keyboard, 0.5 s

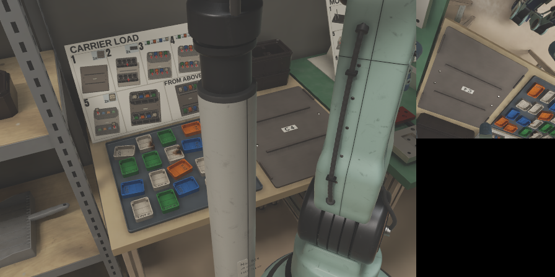R 366 468 668, 0 100 0, -94 0 -34, 142, tips 0 -82 147, 71 41 147, -71 41 147. Base. Camera 744, -2 67 75, 100 2 0

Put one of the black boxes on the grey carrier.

B 15 -46 1.4
